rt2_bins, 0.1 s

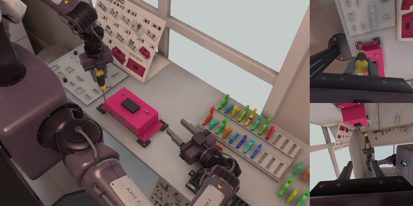R 374 -269 237, 14 99 -6, -99 14 4, 50. L 374 118 197, 0 0 -100, 95 -30 0, 31. Base. Camera -76 -599 1038, 46 44 -77, 69 -73 0

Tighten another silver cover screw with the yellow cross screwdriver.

0 128 128 128 128 128 128 138 129 128 127 128 128 172 255 128 128 128
